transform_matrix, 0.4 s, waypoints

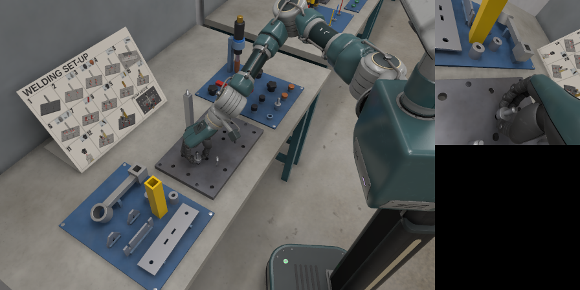R 492 -183 38, 0 0 -100, 95 33 0, 16, tips 16 31 124, 24 62 125, 6 62 125, -10 43 56, -22 41 51. Base. Camera 399 471 860, 3 -65 -76, -100 -6 1
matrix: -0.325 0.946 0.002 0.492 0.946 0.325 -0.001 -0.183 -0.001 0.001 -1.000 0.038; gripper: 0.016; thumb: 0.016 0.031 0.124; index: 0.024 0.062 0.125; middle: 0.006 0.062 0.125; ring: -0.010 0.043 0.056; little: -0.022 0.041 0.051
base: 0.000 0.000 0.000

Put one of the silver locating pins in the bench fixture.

matrix: -0.326 0.945 0.003 0.490 0.945 0.326 -0.001 -0.184 -0.002 0.003 -1.000 0.033; gripper: 0.001; thumb: 0.017 0.051 0.118; index: 0.022 0.052 0.122; middle: 0.006 0.053 0.121; ring: -0.010 0.043 0.055; little: -0.021 0.041 0.052
